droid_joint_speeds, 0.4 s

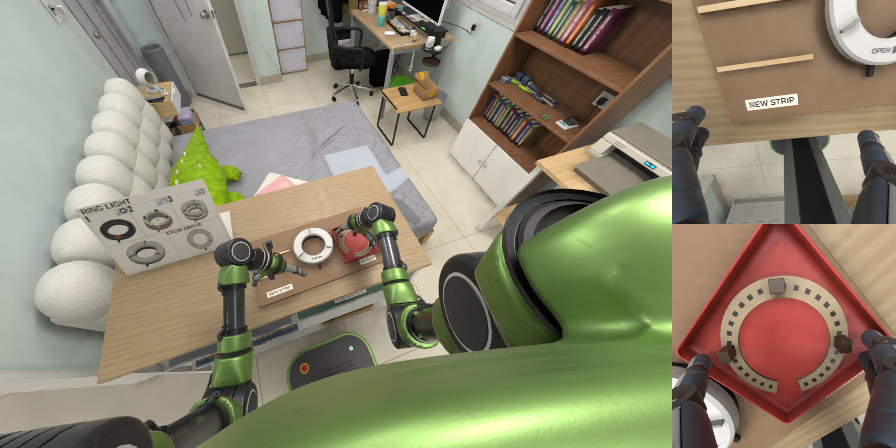R joints 14 0 94 36 -75 113, 503 -268 844, 3 -2 -100, -66 -75 0, 126, tips 0 -84 140, 12 83 141, -12 83 141. L joints -14 -3 112 42 -103 103, 412 67 929, 0 -1 -100, -21 -98 1, 126, tips 0 85 140, 12 -84 141, -12 -84 141. Torso joints 713. Base. Camera 97 -25 1705, 49 -18 -85, -35 -94 0

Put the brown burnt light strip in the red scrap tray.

[0.01, -0.01, 0.18, -0.02, -0.15, 0.10, 0.00, 0.000, 0.000, 0.000, 0.000, 0.000, 0.000, 0.000, 0.000, 0.000, 0.00, 0.00, 0.00, 0.00, 0.00, 0.00, 0.00, 0.000, 0.000, 0.000, 0.000, 0.000, 0.000, 0.000, 0.000, 0.000, 0.000, 0.000, 0.000, 0.000]
